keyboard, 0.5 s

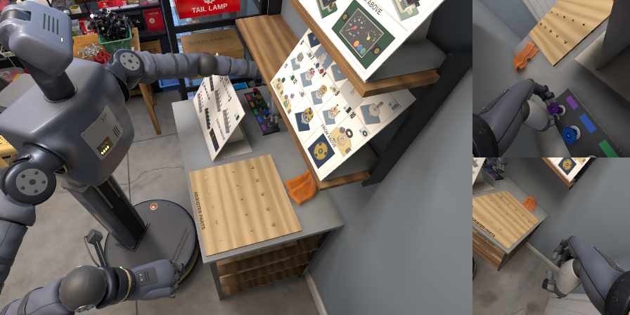R -177 730 164, 0 100 1, 93 0 38, 11, tips 17 28 107, 17 66 108, 6 43 74, -10 40 66, -21 39 60. L 162 1015 956, -3 99 14, -18 -14 97, 22, tips 14 -28 125, 24 -65 125, 7 -66 125, -10 -43 56, -22 -42 51. Base. Camera 1082, -1 81 58, 100 1 0

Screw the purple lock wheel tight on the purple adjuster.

L> r9 q46 z7 thumb 1 4 0 index 0 -3 0 middle 0 -3 0 ring 1 2 6 little -1 0 3
